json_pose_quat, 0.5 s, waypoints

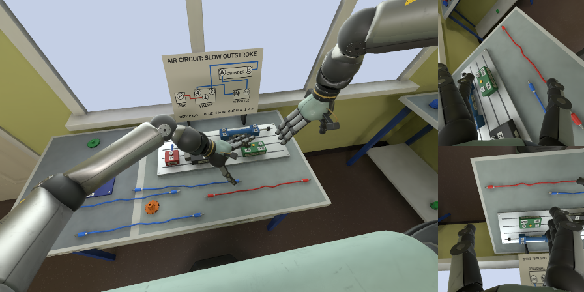R 466 -357 270, 0 0 -100, 0 100 0, 126, tips 0 -75 145, 23 74 147, 0 74 147, -23 74 147. L 465 -157 144, -5 -73 -68, -71 51 -50, 126, tips 0 76 145, 23 -102 129, 0 -74 147, -23 -102 129. Base. Camera 129 -15 700, 61 -11 -79, -18 -98 0
{"right": {"position": [0.466, -0.357, 0.270], "rotation": [0.001, 0.000, -1.000, -0.001], "gripper": 0.126, "thumb": [0.000, -0.075, 0.145], "index": [0.023, 0.074, 0.147], "middle": [0.000, 0.074, 0.147], "ring": [-0.023, 0.074, 0.147]}, "left": {"position": [0.465, -0.157, 0.144], "rotation": [0.174, 0.341, -0.850, 0.361], "gripper": 0.126, "thumb": [0.000, 0.076, 0.145], "index": [0.023, -0.102, 0.129], "middle": [0.000, -0.074, 0.147], "ring": [-0.023, -0.102, 0.129]}, "base": [0.000, 0.000, 0.000]}

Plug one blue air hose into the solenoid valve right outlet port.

{"right": {"rotation": [0.000, 0.000, -1.000, -0.001]}, "left": {"position": [0.465, -0.144, 0.085], "rotation": [0.263, 0.596, -0.697, 0.300], "index": [0.023, -0.103, 0.129], "ring": [-0.023, -0.103, 0.129]}}
